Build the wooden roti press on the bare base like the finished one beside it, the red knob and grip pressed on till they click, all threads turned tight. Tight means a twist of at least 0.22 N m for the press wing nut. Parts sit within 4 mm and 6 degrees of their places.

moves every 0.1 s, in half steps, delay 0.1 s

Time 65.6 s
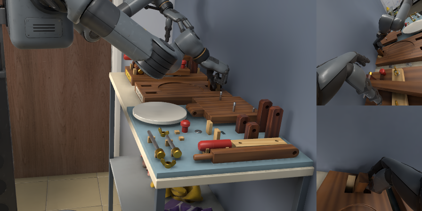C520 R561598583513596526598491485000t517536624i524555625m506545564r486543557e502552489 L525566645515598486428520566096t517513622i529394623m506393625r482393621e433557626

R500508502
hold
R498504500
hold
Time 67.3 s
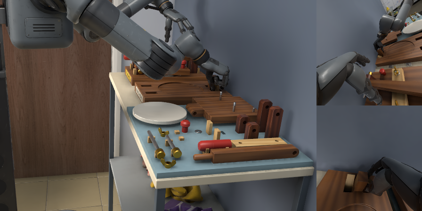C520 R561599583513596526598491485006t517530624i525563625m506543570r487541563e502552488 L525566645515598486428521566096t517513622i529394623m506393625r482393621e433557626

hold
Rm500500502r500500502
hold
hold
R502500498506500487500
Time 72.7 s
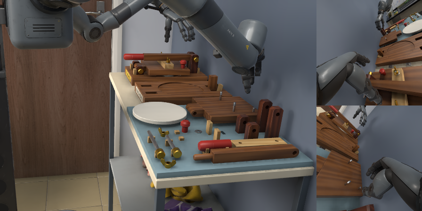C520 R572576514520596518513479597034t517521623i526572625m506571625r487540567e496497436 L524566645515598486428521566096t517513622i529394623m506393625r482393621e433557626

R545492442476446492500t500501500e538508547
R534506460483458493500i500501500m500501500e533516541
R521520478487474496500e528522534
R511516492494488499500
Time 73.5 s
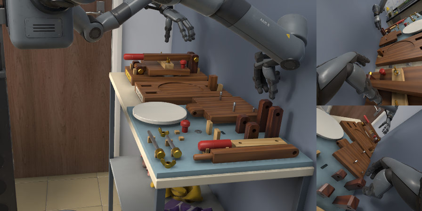C520 R582577502522597510474496596033t517522623i526571625m506572625r487541567e505500447 L524566645515598486428521566096t517513622i529394623m506393625r482393621e433557626

R500500500
hold
hold
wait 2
Lm500512501r501507501
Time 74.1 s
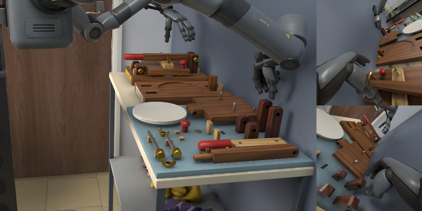C520 R582577502522597510474496597033t517522623i526571625m506572625r487541567e505500446 L525566645515598486428521566096t517513622i529394623m506393625r482393621e433557626

Lm500543489r503532498
Li500501500m500559465r505561475
Lm500546456r504557450
Lm500522465r502534453
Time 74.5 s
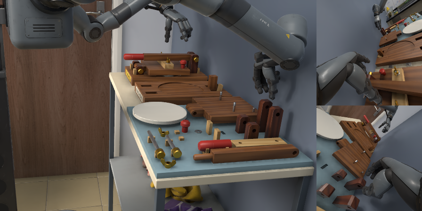C520 R582577502522597510474496597033t517522623i526571625m506572625r487541567e505500446 L525566645515598486428521566076t517513622i529395624m506445604r486442610e433557626

hold
Lm500502493r500501492
Lm500500495r500500495
L501502494500494502500r500499496
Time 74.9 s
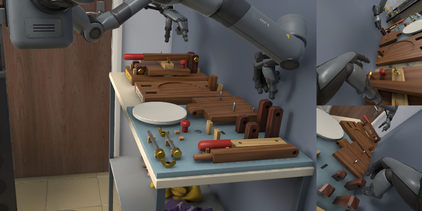C520 R582577502522597510474496597033t517522623i526571625m506572625r487541567e505500446 L525566645515598486428521566071t517513622i529395624m506456578r487461571e433557626

L507506479499484504500m500500498
L514514459495470507500
L520522438494454511500r500500499
L524528423492442515500
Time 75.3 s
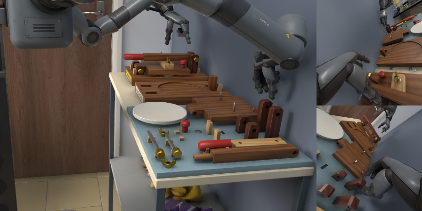C520 R582577502522597510474496597033t517522623i526571625m506572625r487541567e505500446 L527568639513598486417518552071t517513622i529395624m506456575r487460567e432560623

L529530414492434515500
L530530410491430518500e481532458
L531530406491430518500e481516485
L530534408491430518500e495506493
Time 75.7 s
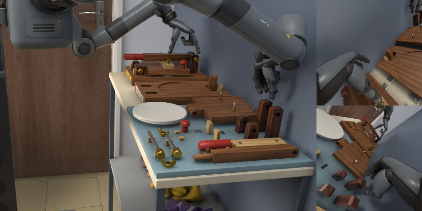C520 R582577502522597510474496597033t517522623i526571625m506572625r487541567e505500446 L532575620507599486400508505071t517513622i529395623m506456575r487460567e429569611

L532534408491428518500e513496492
R500500502 L532532408491428518500e531486491
L532532408490428516500e546476486
R500500498 L530532410490430516500e558468483
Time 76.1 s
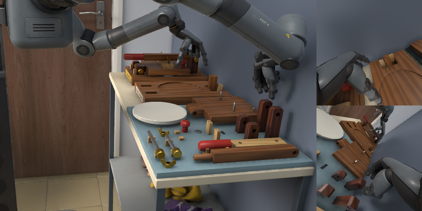C520 R582577502522597510474496597033t517522623i526571625m506572625r487541567e505500447 L539582600502598482412494454071t517513622i529395623m506456575r487460567e431569610

L527528419490436516500e564460480
L520530438492450511500e552464483
R500500502 L511538468495470507500e526476498
L503536491e508490509
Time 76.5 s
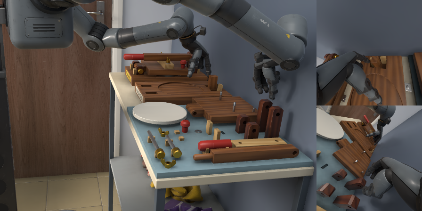C520 R582577502522597510474496597033t517522623i526571625m506572625r487541567e505500446 L544588584501598478439483422071t517513622i529395623m506456575r487460567e444561606

R498498502 L500518500
hold
hold
hold
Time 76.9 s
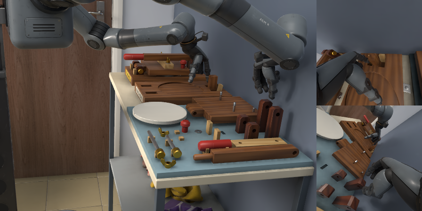C520 R582577502522597510474496597033t517522623i526571625m506572625r487541567e505500447 L544592584501597478441483421071t517513622i529395623m506456575r487460567e445560607

L500500500
hold
hold
L502512500e502494510
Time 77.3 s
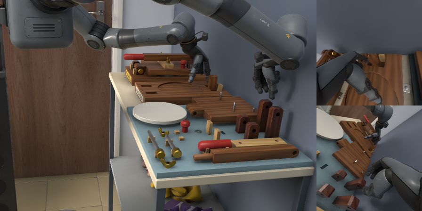C520 R582577502522597510474496597033t517522623i526571625m506572625r487541567e505500447 L544592583501597478441482421071t517513622i529395623m506456575r487460567e445560607

L504526501502498500500e503488516
L503528504e502494510
R500500500 L500526502
L500520500
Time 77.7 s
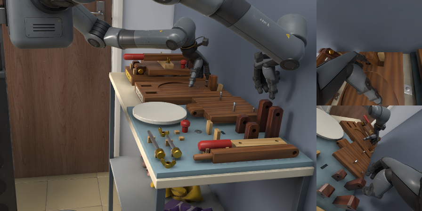C520 R582577502522597510474496597033t517522623i526571625m506572625r487541567e505500447 L545597584501598479442483420071t517513622i529395623m506456575r487460567e445558609

L500512500
hold
hold
L502500502498500498500
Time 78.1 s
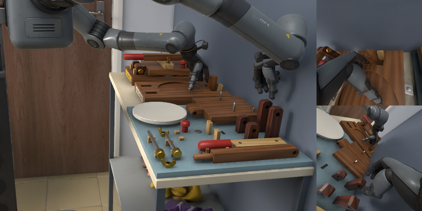C520 R582577502522597510474496597033t517522623i526571625m506572625r487541567e505500446 L545599584501598479442483420071t517513622i529395624m506456575r487460567e444559608

L506500501
L507500503497500496500
L507500503497498494500i500499500
L507500503495498495500
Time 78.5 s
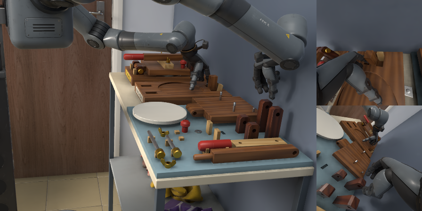C520 R582577502522597510474496597033t517522623i526571625m506572625r487541567e505500446 L546599584503597477441483421071t517513622i529395624m506456575r487460567e444559608

L507498503
L505500503498500498500
L504500501499500496500
L504500499
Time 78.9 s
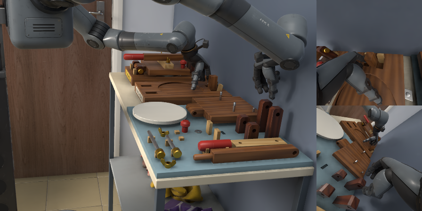C520 R582577502522597510474496597033t517522623i526571625m506572625r487541567e505500446 L547599585506597475442483421071t517513622i529395624m506456575r487460567e444560609

L502500500498500498500
L502500502
L502500502498500498500
hold
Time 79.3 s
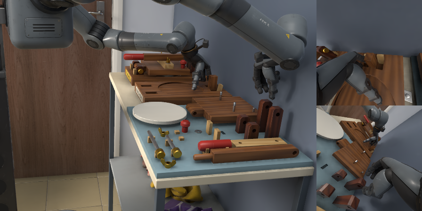C520 R582577502522597510474496597033t517522623i526571625m506572625r487541567e505500446 L548599585507596474441483421071t517513622i529396624m506456575r487460567e444560609

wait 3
Li500498499
hold
hold
Li500497499
L498500500
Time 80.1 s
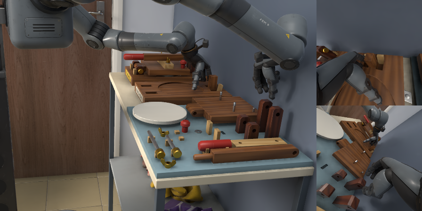C520 R582577502522597510474496597033t517522623i526571625m506572625r487541567e505500446 L548599585508596473442483421071t517513622i529396624m506456575r487460567e444560609

L496500501
L494498501
L496492501i500499499
L496486501i500501500
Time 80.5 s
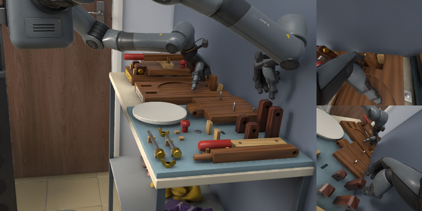C520 R582577502522597510474496597033t517522623i526571625m506572625r487541567e505500446 L547599585508596473441483421072t517513622i529393623m506456575r487460567e443560609

R500500502 L494478501i500501501
L494476499
L496482499
hold
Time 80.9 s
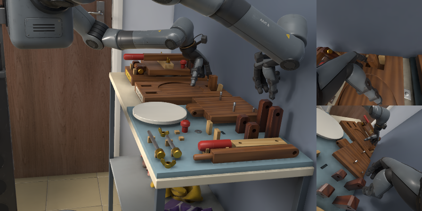C520 R582577502522597510474496597033t517522623i526571625m506572625r487541567e505500447 L546595585508596473441483421072t517513622i529394623m506456575r487460567e443560610

hold
hold
hold
L494482501
L486462502
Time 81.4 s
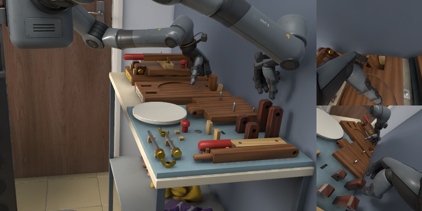C520 R582577502522597510474496597033t517522623i526571625m506572625r487541567e505500447 L546594585507596473441482421071t517513622i529394624m506456575r487460567e443560610

L476446512504508497500e486496529
R498498500 L466444526505522495500e471496547
L455454550507542491500e444500570
L448466569510558486500
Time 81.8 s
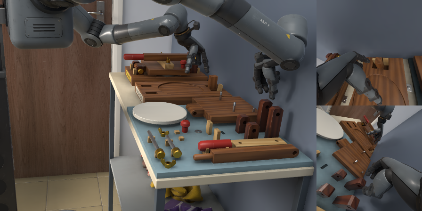C520 R582577502522597510474496597033t517522623i526571625m506572625r487541567e505500447 L540583589508596475432486428071t517513622i529394624m506456575r487460567e440559616

L446474578512566484500
L448474579512568484500
L454476580512568484500
R499500496 L464476579512568484500
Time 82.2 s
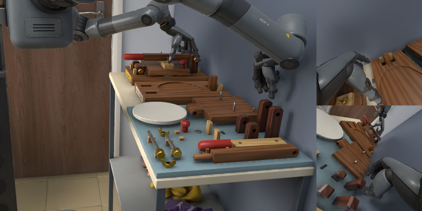C520 R582577502522597510474496597033t517522623i526571625m506572625r487541567e505500447 L529577606508598479405501468071t517513622i529394624m506456575r487460567e421558633

L475476581512566484500
L482474586512566484500
L490474591512566484500
L499474591512566486500
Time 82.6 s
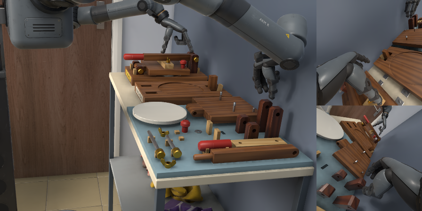C520 R582577502522597510474496597033t517522623i526571625m506572625r487541567e505500446 L524572624510598484403513518071t517513622i529394624m506456575r487460567e408548645

L502476585510562486500
L500478573510554486500
L499484555508542489500
R500500500 L500488538505530493500
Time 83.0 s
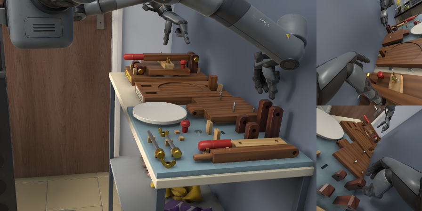C520 R582577502522597510474496597033t517522623i526571625m506572625r487541567e505500446 L524568642514598486421520558071t517513622i529394624m506456575r487460567e413540648

R500500502 L499494520504516497500
hold
L498500500500500500500
hold
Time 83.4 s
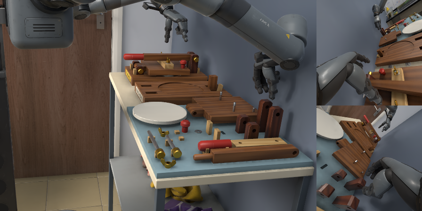C520 R582577502522597510474496597033t517522623i526571625m506572625r487541567e505500447 L524567646515598486428520566071t517513622i529394624m506456575r487460567e417538648

hold
hold
hold
R500512500
R498526502498500500500
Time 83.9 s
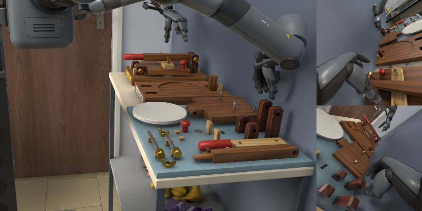C520 R582577502522597510474496597033t517522623i526571625m506572625r487541567e505500447 L524567646515598486428521566071t517513622i529394624m506456575r487460567e417538648

R498530502
R498528502t500502500i500497500m500497500
R500520500t500504500i500495500m500495500 L502500498
R500514498t500504500m500495500
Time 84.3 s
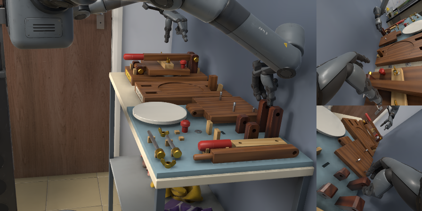C520 R581584503521597509474497597031t517523623i526570625m506570625r487541567e506503448 L524567646515598486427521566071t517513622i529394624m506456575r487460567e417538648

R500506500500502500500t500504500i500495500m500495500
R500502500t500503500i500495500m500495500
Rt500503500i500495500m500495500
Rt500503500i500495500m500495500
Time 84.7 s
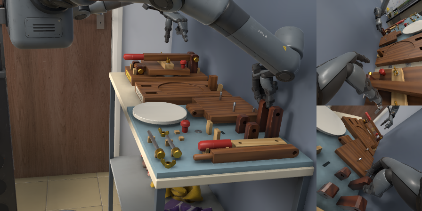C520 R582585502521597509475497597021t517527623i525564625m506564625r487541567e506504448 L524567645515598486427521566071t517513622i529394624m506456575r487460567e417538648

Rt499500500i500499500m500499500
Rt500506499i500498499m500498499r500500499
Rt501513497i500495498m500496498r500500497
Rt502516496i499493498m500493497
